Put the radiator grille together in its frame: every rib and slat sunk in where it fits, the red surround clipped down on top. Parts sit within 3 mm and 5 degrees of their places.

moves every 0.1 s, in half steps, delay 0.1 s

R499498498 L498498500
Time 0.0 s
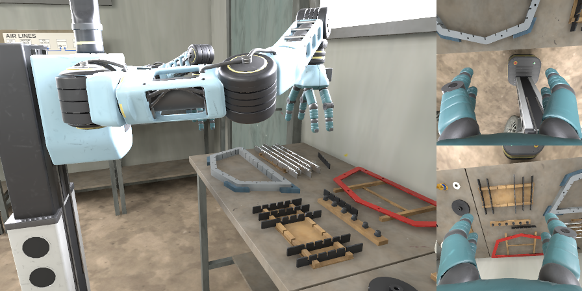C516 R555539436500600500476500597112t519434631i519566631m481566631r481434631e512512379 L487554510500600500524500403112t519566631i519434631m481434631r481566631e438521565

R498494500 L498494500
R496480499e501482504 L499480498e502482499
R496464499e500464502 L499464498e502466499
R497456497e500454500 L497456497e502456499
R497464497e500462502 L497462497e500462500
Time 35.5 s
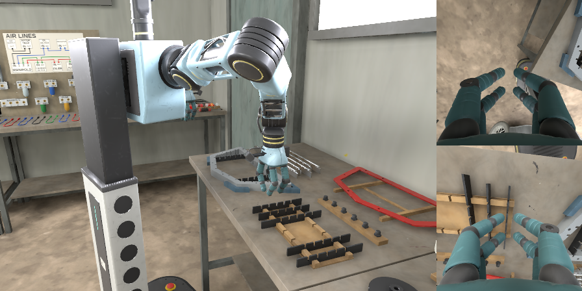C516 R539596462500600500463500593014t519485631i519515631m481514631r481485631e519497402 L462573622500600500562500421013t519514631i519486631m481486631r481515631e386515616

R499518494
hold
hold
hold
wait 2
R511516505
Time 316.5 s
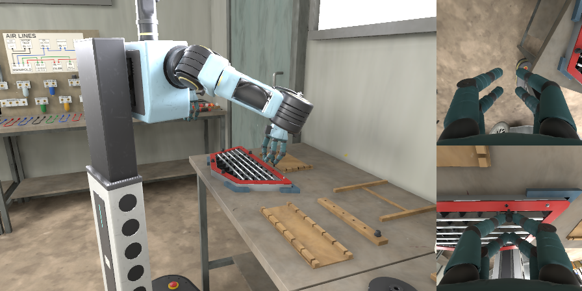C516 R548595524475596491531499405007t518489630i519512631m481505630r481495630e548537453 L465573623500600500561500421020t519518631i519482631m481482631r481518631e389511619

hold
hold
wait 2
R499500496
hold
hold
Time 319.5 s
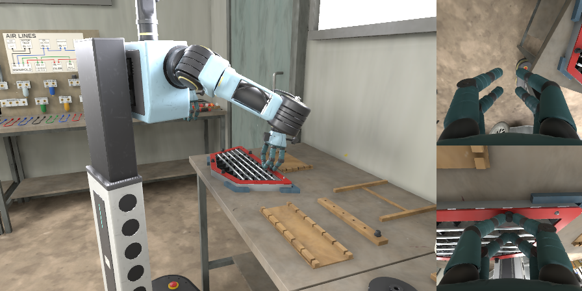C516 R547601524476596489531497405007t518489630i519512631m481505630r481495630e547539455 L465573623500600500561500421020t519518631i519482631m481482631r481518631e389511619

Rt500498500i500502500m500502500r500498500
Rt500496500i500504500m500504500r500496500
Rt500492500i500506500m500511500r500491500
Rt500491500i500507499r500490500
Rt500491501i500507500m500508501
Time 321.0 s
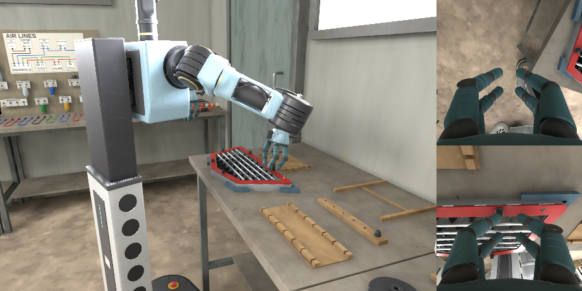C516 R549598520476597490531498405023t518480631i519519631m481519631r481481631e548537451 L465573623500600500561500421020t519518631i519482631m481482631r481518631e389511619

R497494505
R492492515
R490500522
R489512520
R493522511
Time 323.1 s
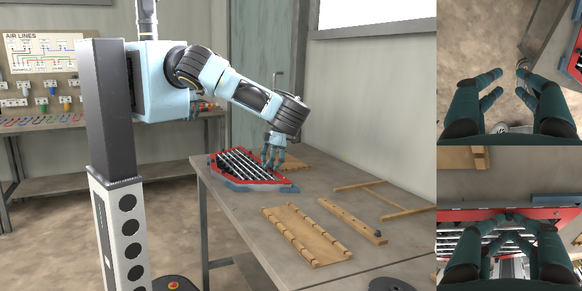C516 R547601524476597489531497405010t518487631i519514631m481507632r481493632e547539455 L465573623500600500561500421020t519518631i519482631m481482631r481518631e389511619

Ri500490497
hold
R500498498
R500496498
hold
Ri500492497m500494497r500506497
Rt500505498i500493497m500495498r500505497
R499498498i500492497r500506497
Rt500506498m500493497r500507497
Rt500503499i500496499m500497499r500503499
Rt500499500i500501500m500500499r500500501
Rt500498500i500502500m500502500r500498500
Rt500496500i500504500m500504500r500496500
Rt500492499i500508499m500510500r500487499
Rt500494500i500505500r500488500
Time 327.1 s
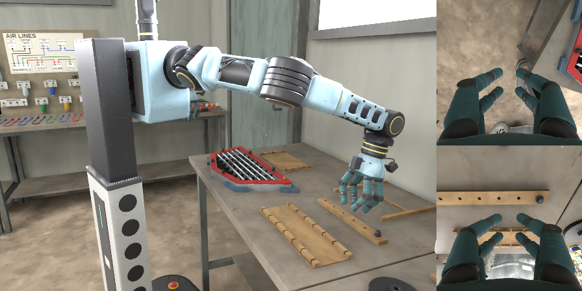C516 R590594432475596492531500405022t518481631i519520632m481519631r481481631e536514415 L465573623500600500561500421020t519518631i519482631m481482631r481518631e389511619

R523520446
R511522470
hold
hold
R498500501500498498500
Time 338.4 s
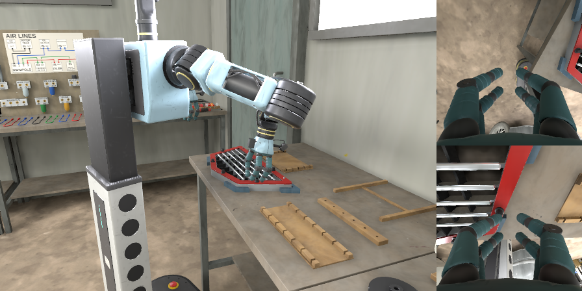C516 R530598494476597490531497405022t518482631i519520632m481519631r481481631e541527425 L465573623500600500561500421020t519518631i519482631m481482631r481518631e389511619

R490500522
R489512520
R493524511
R495522503
R499514498
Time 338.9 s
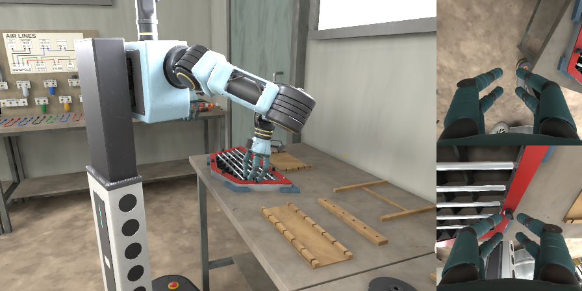C516 R529600498476596489531496405022t518481631i519520632m481519631r481481631e542531429 L465573623500600500561500421020t519518631i519482631m481482631r481518631e389511619

hold
hold
hold
Rt500505500i500494500m500495500r500506500
hold
Rt500505500i500494500m500495500r500506500
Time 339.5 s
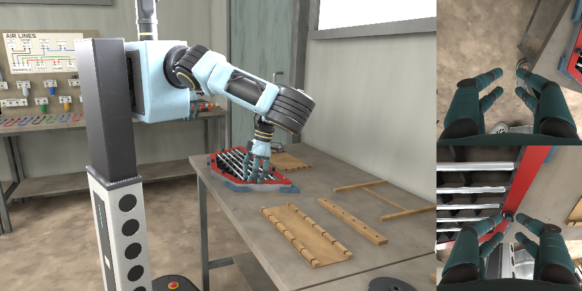C516 R529602498476597489531497405017t518484631i519517632m481517631r481484631e542531430 L465573623500600500561500421020t519518631i519482631m481482631r481518631e389511619

Rt500501500i500494500m500495500r500506500
Ri500494500m500495500r500506500
Rt500499500i500496500m500495500r500506500
Ri500499499m500495500r500506500
Rm500495500
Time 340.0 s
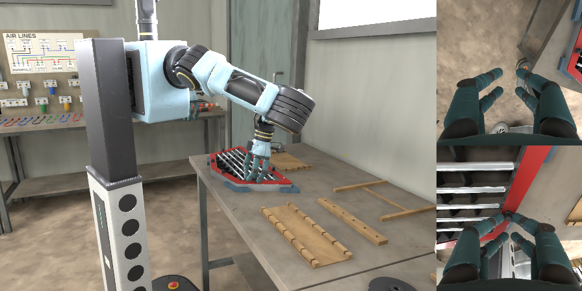C516 R529601498476597489531497405011t518484632i519512632m481510631r481492631e542531429 L465573623500600500561500421020t519518631i519482631m481482631r481518631e389511619

Rt500502499i500496498m500499499r500502499
Rt500506498i500490497m500494497r500506497
Rt500507498i500488496m500493496r500508496
hold
Rm500493497
R498498500
R498496500
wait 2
Rt500502499i500494498m500497499r500504498
Rt500499500i500500499m500500499r500499500
Rt500498500i500502500m500502500r500498500
Rt500496500i500504500m500504500r500496500
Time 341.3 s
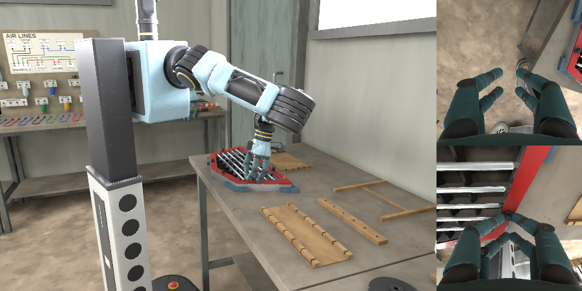C516 R529601498476596489531497405010t518486631i519512632m481508631r481494631e542531429 L465573623500600500561500421020t519518631i519482631m481482631r481518631e389511619

Rt500492500i500510499m500510500r500487500
Rt500496500i500508499m500510500
Ri500505499
Ri500501500
R500486498m500502501r500498500
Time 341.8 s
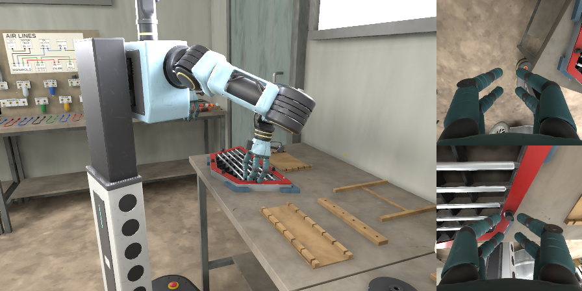C516 R529601498476597489531497405024t518479631i519520631m481517631r481483631e542531430 L465573623500600500561500421020t519518631i519482631m481482631r481518631e389511619

R500460500
R503434511503500497500
R511414531505500489500
R518404552508500483500
R523400567510498478500
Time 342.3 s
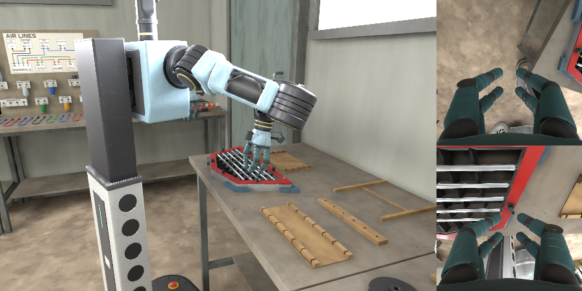C516 R530591500479597491531497405024t518480631i519521631m481520631r481480631e543529430 L465573623500600500561500421020t519518631i519482631m481482631r481518631e389511619

R524402572510498478500
R524408570510500478500
R521422559509500481500
R515438547508500485500
R508460529504500491500
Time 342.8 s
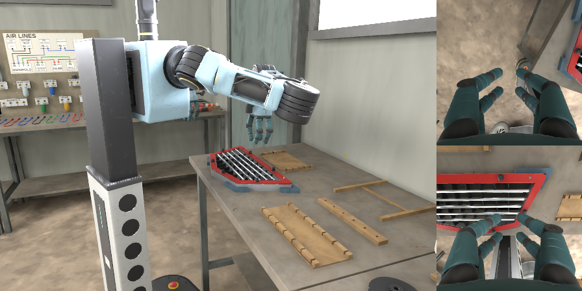C516 R535571515494600497531499405024t518480631i519520631m481520631r481480631e549528443 L465573623500600500561500421020t519518631i519482631m481482631r481518631e389511619

R503480513503500495500
hold
hold
hold
hold
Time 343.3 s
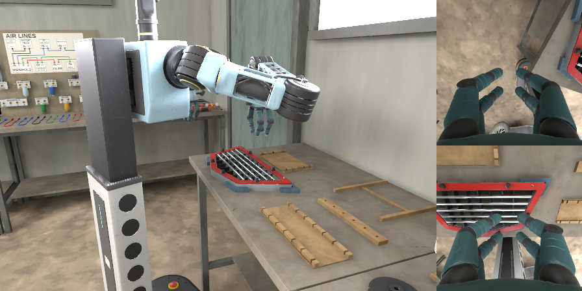C516 R537565520500600500531500405024t518480631i519520631m481520631r481480631e550527447 L465573623500600500561500421020t519518631i519482631m481482631r481518631e389511619

hold
hold
hold
hold
hold
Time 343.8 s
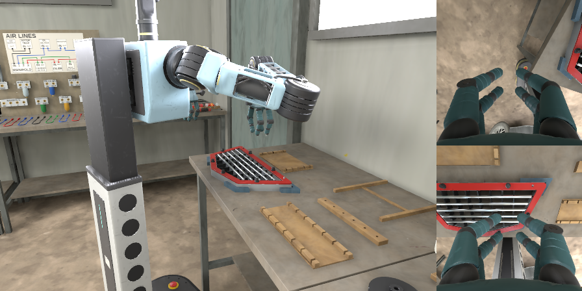C516 R537565520500600500531500405024t518480631i519520631m481520631r481480631e550527447 L465573623500600500561500421020t519518631i519482631m481482631r481518631e389511619

hold
hold
hold
hold
hold
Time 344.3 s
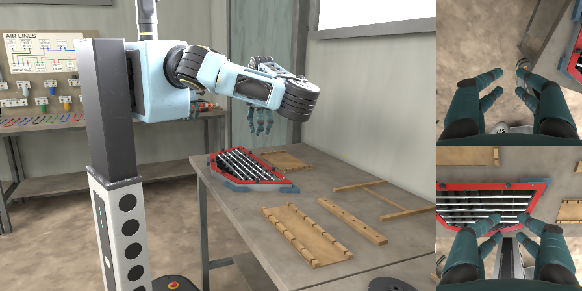C516 R537565520500600500531500405024t518480631i519520631m481520631r481480631e550527447 L465573623500600500561500421020t519518631i519482631m481482631r481518631e389511619

done
